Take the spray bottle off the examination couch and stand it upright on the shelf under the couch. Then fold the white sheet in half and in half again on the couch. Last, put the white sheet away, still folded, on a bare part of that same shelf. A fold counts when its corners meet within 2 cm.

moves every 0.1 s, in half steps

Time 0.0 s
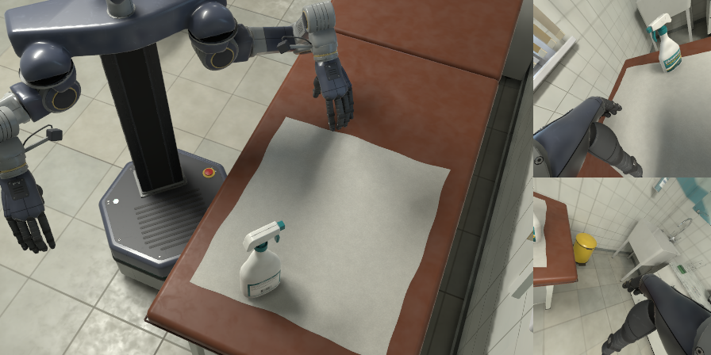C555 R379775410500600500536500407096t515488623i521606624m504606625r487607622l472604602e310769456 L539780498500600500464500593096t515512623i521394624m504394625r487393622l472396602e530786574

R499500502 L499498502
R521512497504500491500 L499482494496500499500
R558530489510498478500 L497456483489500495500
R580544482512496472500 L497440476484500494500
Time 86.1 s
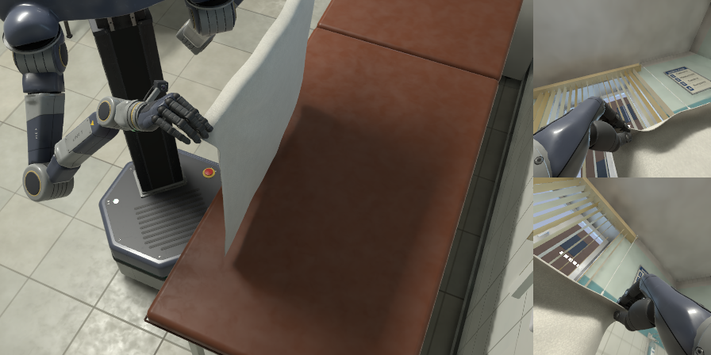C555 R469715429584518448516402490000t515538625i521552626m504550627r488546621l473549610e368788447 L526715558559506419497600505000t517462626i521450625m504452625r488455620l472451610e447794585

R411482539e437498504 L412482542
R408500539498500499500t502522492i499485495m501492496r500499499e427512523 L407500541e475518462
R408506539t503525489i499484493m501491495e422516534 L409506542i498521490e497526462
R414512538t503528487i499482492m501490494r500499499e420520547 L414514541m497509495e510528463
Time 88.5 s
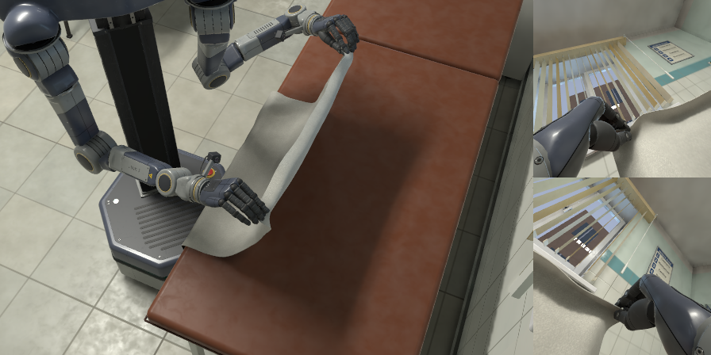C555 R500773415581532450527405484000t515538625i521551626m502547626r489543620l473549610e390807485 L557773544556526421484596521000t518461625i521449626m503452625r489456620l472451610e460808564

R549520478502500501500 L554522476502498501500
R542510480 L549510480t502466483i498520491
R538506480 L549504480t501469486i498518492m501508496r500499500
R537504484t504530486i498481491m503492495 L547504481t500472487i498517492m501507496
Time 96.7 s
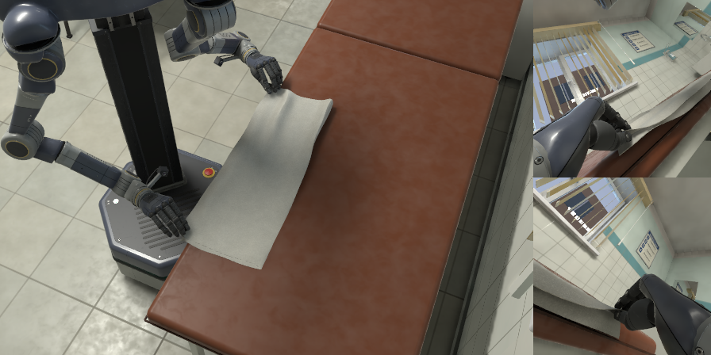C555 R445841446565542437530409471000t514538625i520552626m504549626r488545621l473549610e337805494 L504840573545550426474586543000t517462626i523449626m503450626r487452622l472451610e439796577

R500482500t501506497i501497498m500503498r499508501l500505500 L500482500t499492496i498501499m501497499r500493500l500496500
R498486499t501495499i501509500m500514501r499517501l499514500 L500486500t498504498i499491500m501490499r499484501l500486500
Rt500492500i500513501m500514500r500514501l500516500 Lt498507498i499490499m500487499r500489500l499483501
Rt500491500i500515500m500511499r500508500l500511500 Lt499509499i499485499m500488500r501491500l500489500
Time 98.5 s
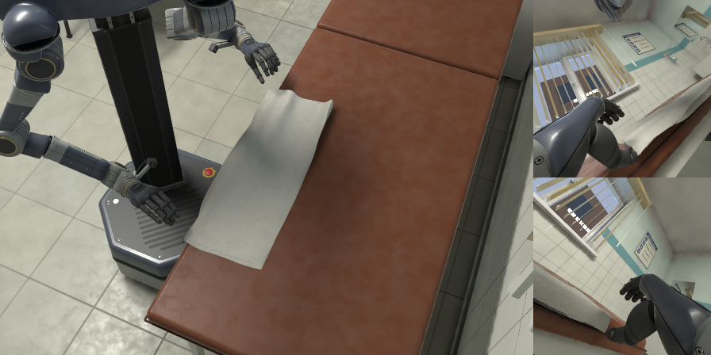C555 R436839453565542437530409471072t515503625i521592626m504588626r487592622l472592608e330801493 L499834585545550426474587543074t515498625i521408625m504409625r488409622l472406608e438787588

R488524507t501484499m500521499l500514494 L499442526t500518499i500483499m500481500r500483499l501490495e479444541
R507532493503500502500t500490499l500508496 L515430496502502501500t500510498r500490499l500492496e462460510
R511526491i500504499l499505498 L527434463505504503500i500498499r500493499l499494497e456470497
R507516493501500503500 L537444438511508505500r500496500e460472495
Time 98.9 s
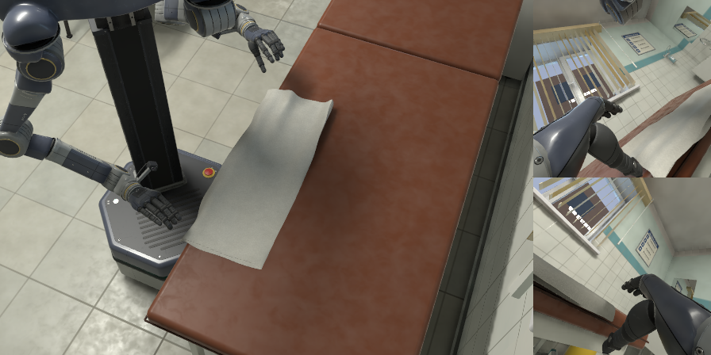C555 R437844452565544438531410469096t515490624i521603625m504604625r487604622l472602604e332802494 L504820581542553426474585547096t515511623i521399626m504394625r488394622l472397603e431777593

R502510497501500503500 L543456423513510506500m500499500e472466505
R500504500503500502500 L545462415514510507500e488460518
R500502500 L548466412516512508500e497476512
R500504500502500501500 L547466409517512507500e502506497
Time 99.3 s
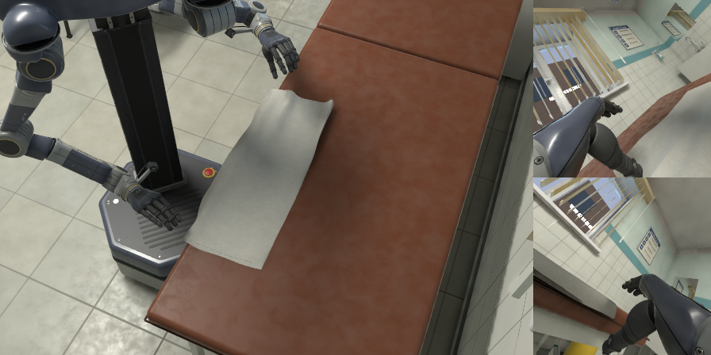C555 R437845452564546438533411468096t515490623i521604625m504605625r487604622l472603603e332802494 L513813563531564430474577559096t515512623i521399626m504394625r488393622l472396602e428770596

L547464409516512506500e507532486
R501502498502500501500 L541468421513510506500e516540484
L525482456508504503500e511526491
R500500500 Le503510495
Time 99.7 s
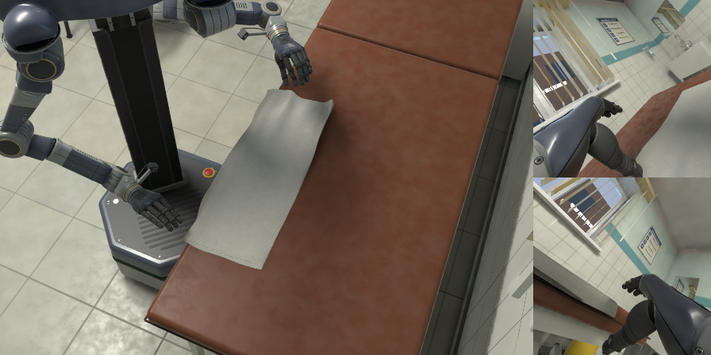C555 R437846451564547439533411467096t515490623i521604625m504605625r487604622l472603603e332802494 L520808549525571434475571566096t515512623i521399626m504394625r488393622l472396602e430775594

L502500501
hold
hold
hold
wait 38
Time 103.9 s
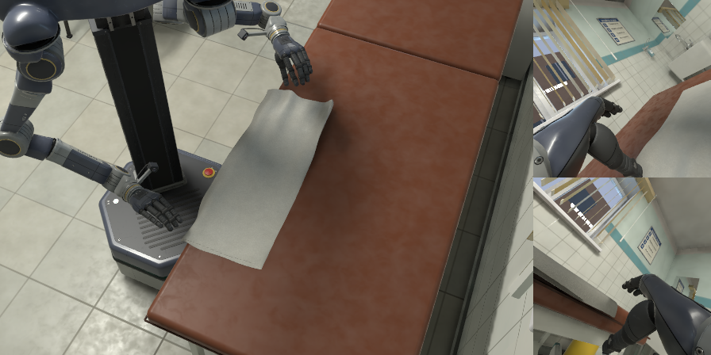C555 R437846452564547439533411468096t515490623i521604625m504605625r487604622l472603603e332802494 L520808550526571434475571566096t515512623i521398625m504394625r488393622l472396602e430776593

hold
hold
hold
hold
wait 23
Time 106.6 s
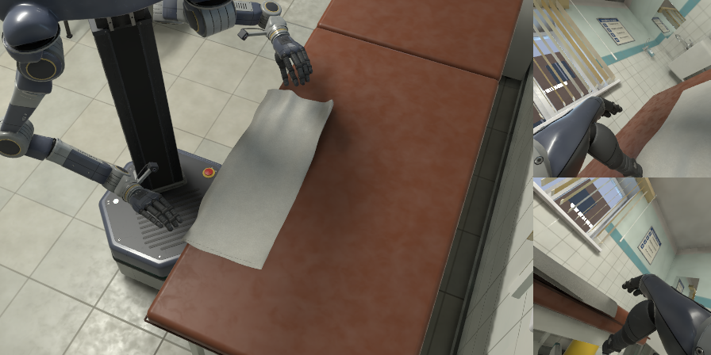C555 R437846452564547439533411468096t515490623i521604625m504605625r487604622l472603603e332802494 L520808550526571434475571566096t515512623i521397625m504394625r488393622l472396602e430776593

Le499508494
Le499532473
Le501552455
Le507560447
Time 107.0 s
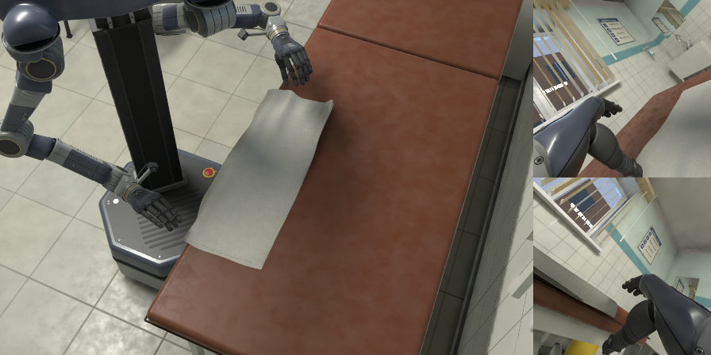C555 R437846452564547439533411468096t515490623i521604625m504605625r487604622l472603603e332802494 L520808550526570434475571566096t515512623i521397625m504394625r488393622l472396602e430782588

Le512560443
Le519556443
Le525554442
Le530552441
